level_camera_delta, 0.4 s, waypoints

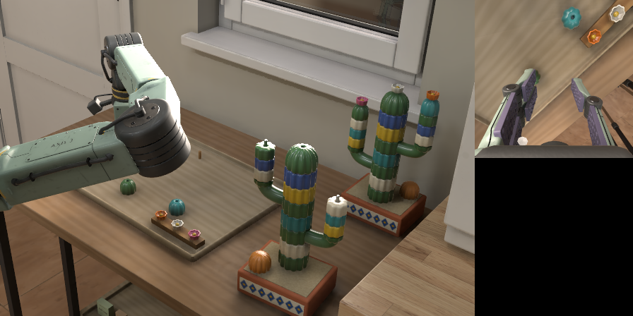R -204 737 1250, 3 100 -1, 1 -1 -100, 49. Base. Camera 860, 1 50 86, 100 -3 0

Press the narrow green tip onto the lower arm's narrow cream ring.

R473541547501503503500 B500500500
